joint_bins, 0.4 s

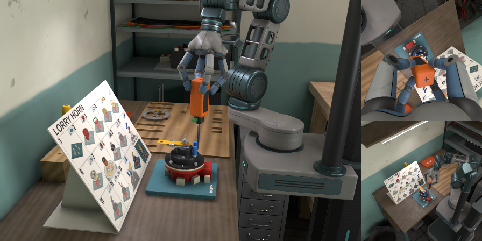R joints 44 -88 -28 117 -27 72 56, 321 117 287, 11 30 -95, 96 22 19, 49, tips 0 -34 156, 35 0 157, 0 34 157, -34 0 157. Torso joints 583. Base. Camera 260 1147 582, 11 -93 -36, -99 -12 2

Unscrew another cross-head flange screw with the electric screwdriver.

126 128 125 136 135 124 122 55 128 128 128 128 128 128 128 128 128 128 128 128 128 128 128 128
